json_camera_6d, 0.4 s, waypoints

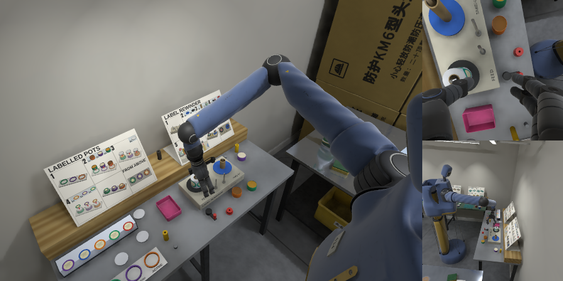R -34 219 1271, 15 70 70, 41 60 -69, 77, tips 0 -51 176, 15 49 178, -15 50 178. Base. Camera 1155, 0 -75 -66
{"arm": {"position": [-0.034, 0.219, 1.271], "rotation": [0.898, -0.393, 0.199, 0.414, 0.595, -0.689], "gripper": 0.077, "thumb": [0.000, -0.051, 0.176], "index": [0.015, 0.049, 0.178], "middle": [-0.015, 0.050, 0.178]}, "base": [0.000, 0.000, 0.000]}

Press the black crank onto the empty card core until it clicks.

{"arm": {"position": [-0.026, 0.247, 1.274], "rotation": [0.994, -0.073, -0.076, -0.011, 0.648, -0.762], "gripper": 0.078, "thumb": [0.000, -0.051, 0.176], "index": [0.015, 0.049, 0.178], "middle": [-0.015, 0.050, 0.178]}, "base": [0.000, 0.000, 0.000]}
